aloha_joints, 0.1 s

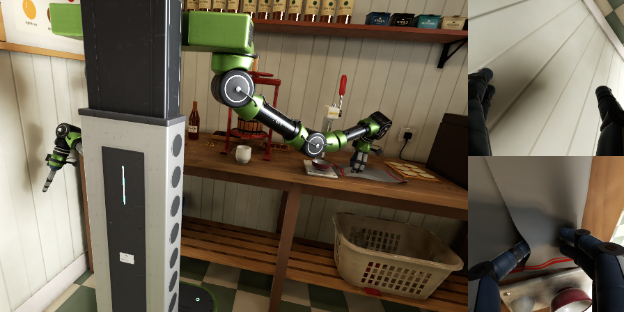R joints 61 56 55 30 -104 131, 423 -765 931, -20 17 -96, -98 -3 20, 32, tips 0 -25 144, 12 24 146, -12 25 146. L joints 73 -11 127 -28 -112 -36, 136 601 778, 9 61 -79, -75 -48 -46, 126, tips 0 75 145, 12 -74 147, -12 -74 147. Torso joints 504. Camera -713 -379 1263, 94 15 -29, 19 -98 10
[1.268, -0.188, 2.210, -0.487, -1.946, -0.624, 1.00, 0.000, 0.075, 0.145, 0.012, -0.074, 0.147, -0.012, -0.074, 0.147, 1.073, 0.983, 0.966, 0.531, -1.807, 2.280, 0.25, 0.000, -0.025, 0.144, 0.012, 0.024, 0.146, -0.012, 0.025, 0.146, 0.504]

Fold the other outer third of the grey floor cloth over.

[1.266, -0.188, 2.211, -0.488, -1.948, -0.623, 1.00, 0.000, 0.075, 0.145, 0.012, -0.074, 0.147, -0.012, -0.074, 0.147, 1.078, 0.987, 0.959, 0.558, -1.797, 2.280, 0.26, 0.000, -0.024, 0.144, 0.012, 0.021, 0.146, -0.012, 0.022, 0.146, 0.504]
